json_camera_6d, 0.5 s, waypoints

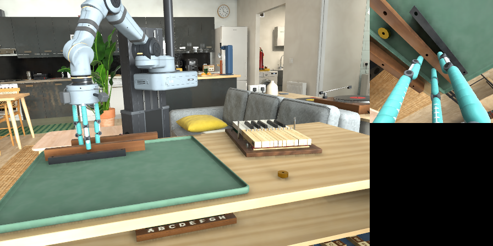R -328 67 938, 4 98 21, 25 19 -95, 47. Base. Camera 303, -4 -98 -21
{"arm": {"position": [-0.328, 0.067, 0.938], "rotation": [0.967, -0.089, 0.239, 0.253, 0.194, -0.948], "gripper": 0.047}, "base": [0.000, 0.000, 0.000]}

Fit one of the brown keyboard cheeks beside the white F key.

{"arm": {"position": [-0.328, 0.069, 0.938], "rotation": [0.969, -0.088, 0.231, 0.244, 0.195, -0.950], "gripper": 0.027}, "base": [0.000, 0.000, 0.000]}
